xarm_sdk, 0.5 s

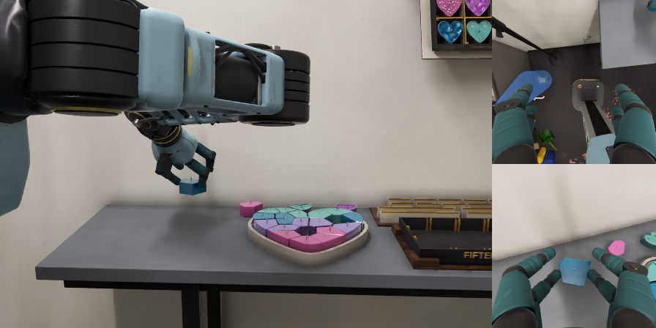R 650 -149 946, 70 -11 -71, -16 -99 -1, 51, tips 19 -33 131, 19 33 131, -19 27 131, -19 -27 132. L 323 201 1214, 20 0 -98, 0 -100 0, 112, tips 19 66 131, 19 -66 131, -19 -66 131, -19 66 131. Base. Camera -357 -456 1197, 96 18 -22, 19 -98 -1
right.set_servo_cartesian([649.7, -148.7, 946.4, -179.3, -45.0, -9.6])
right.set_gripper_position(385)
right.move_thumb(18.6, -33.4, 131.2)
right.move_index(18.6, 33.3, 130.9)
right.move_middle(-18.6, 27.5, 131.2)
right.move_ring(-18.6, -27.2, 131.8)
left.set_servo_cartesian([322.6, 200.6, 1213.9, 180.0, -11.4, -0.3])
left.set_gripper_position(850)
left.move_thumb(18.6, 66.1, 131.0)
left.move_index(18.6, -66.1, 131.0)
left.move_middle(-18.6, -66.1, 131.0)
left.move_ring(-18.6, 66.1, 131.0)
base.move(0.0, 0.0, 0.0)

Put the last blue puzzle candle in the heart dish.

right.set_servo_cartesian([618.4, -315.9, 946.6, -180.2, -45.1, -29.4])
right.set_gripper_position(387)
right.move_thumb(18.6, -33.6, 131.2)
right.move_index(18.6, 33.6, 130.9)
right.move_middle(-18.6, 20.2, 129.6)
right.move_ring(-18.6, -19.5, 130.5)
left.set_servo_cartesian([322.6, 200.2, 1214.0, 180.1, -11.4, -0.3])
base.move(-0.1, 0.1, 0.0)
